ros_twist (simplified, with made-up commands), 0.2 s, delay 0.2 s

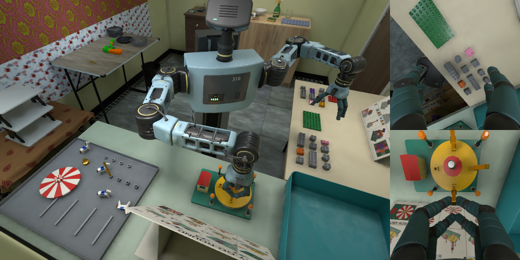R 499 -54 943, -1 0 -100, 44 90 0, 2, tips 19 -11 130, 19 7 130, -19 6 130, -19 -5 130. L 169 506 977, 0 -1 -100, 92 39 0, 112, tips 19 66 131, 19 -66 131, -19 -66 131, -19 66 131. Base. Camera 838 -254 1575, -72 12 -69, 16 99 1

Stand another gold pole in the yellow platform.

right_twist: {linear: {x: 0.000, y: 0.000, z: 0.000}, angular: {x: 0.00, y: 0.00, z: 0.00}}
right_gripper: {position: 0.000}
right_thumb: {thumb_x: 0.000, thumb_y: 0.000, thumb_z: 0.000}
right_index: {index_x: 0.000, index_y: 0.000, index_z: 0.000}
right_middle: {middle_x: 0.000, middle_y: 0.000, middle_z: 0.000}
right_ring: {ring_x: 0.000, ring_y: 0.000, ring_z: 0.000}
left_twist: {linear: {x: 0.000, y: 0.000, z: 0.000}, angular: {x: 0.00, y: 0.00, z: 0.00}}
left_gripper: {position: 0.112}
left_thumb: {thumb_x: 0.000, thumb_y: 0.000, thumb_z: 0.000}
left_index: {index_x: 0.000, index_y: 0.000, index_z: 0.000}
left_middle: {middle_x: 0.000, middle_y: 0.000, middle_z: 0.000}
left_ring: {ring_x: 0.000, ring_y: 0.000, ring_z: 0.000}
cmd_vel: {linear: {x: 0.000, y: 0.000}, angular: {z: 0.00}}
